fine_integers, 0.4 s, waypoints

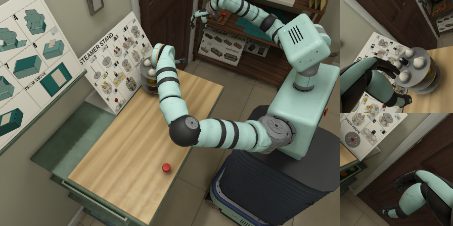R 643 -229 1026, 0 0 -100, 99 13 0, 43, tips 13 12 104, 20 67 105, 5 68 106. L 596 178 1063, 4 -4 -100, -84 53 -5, 49, tips 13 -9 104, 20 -70 105, 5 -70 105. Base. Camera 126 767 1795, 33 -49 -81, -81 -58 1
64349,-22860,102618,20687,23641,54,4317,1296,1157,10443,2010,6716,10511,527,6751,10568,59614,17752,106263,-15089,27377,-851,4891,1297,-860,10425,2046,-6975,10518,489,-7047,10470,0,0,0

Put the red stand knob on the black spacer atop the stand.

64349,-22830,102626,20683,23631,42,4335,1310,1134,10443,2008,6734,10512,521,6679,10559,49348,29403,100570,-13651,28239,-392,4997,1312,-792,10422,2044,-7019,10517,486,-7098,10471,22,-7,5
